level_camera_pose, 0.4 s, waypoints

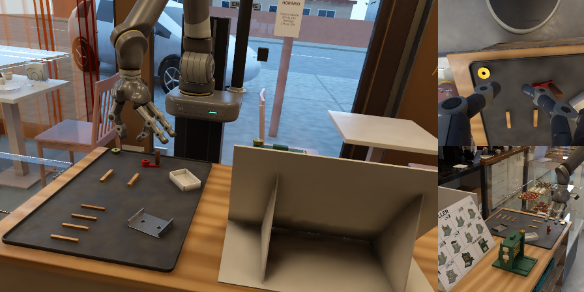R -245 375 923, 0 100 0, 96 0 -26, 33, tips 0 -29 176, 30 125 157, 0 27 178, -30 125 157. Base. Camera 464, 3 39 92, 100 -9 0
R439594481500600500596500474033t500500500i500500500m500500500r500500500 B500500500

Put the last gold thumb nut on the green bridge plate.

R424599486500600500600500498033
